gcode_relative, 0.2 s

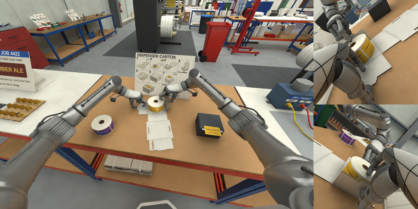R 703 -115 910, 1 41 -91, 2 91 41, 21, tips 16 25 122, 17 77 122, 7 47 80, -11 43 71. L 705 55 868, 0 -20 -98, 2 98 -20, 21, tips 15 -24 122, 17 -76 124, 7 -47 80, -11 -44 71. Base. Camera 137 -7 1428, 72 -7 -69, -9 -100 0

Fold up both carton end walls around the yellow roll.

T1 G91 G1 X0.2 Y0.0 Z-0.3 A0.0 B0.0 C0.0 S19.1
T1 M100 (thumb) -0.2 0.6 1.0
T1 M100 (index) 0.1 -1.1 0.2
T2 G91 G1 X-0.1 Y-2.3 Z-0.4 A0.0 B0.0 C0.0 S18.4
